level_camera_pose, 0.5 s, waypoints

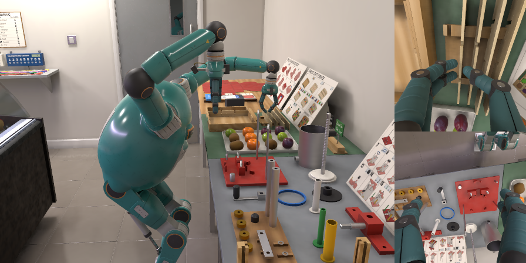R 57 321 1203, 0 100 0, 6 0 100, 126, tips 0 -75 146, 12 74 147, -12 74 147. L 377 556 1928, -8 100 0, 100 8 3, 8, tips 0 13 145, 12 -12 147, -12 -12 146. Base. Camera 629, -1 33 94, 100 2 0
R514580551500600500506500600126t500500500i500500500m500500500 L594639732492600500600508503008t500500500i500500500m500500500 B500500500

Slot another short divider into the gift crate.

L594646732492600499600508504009
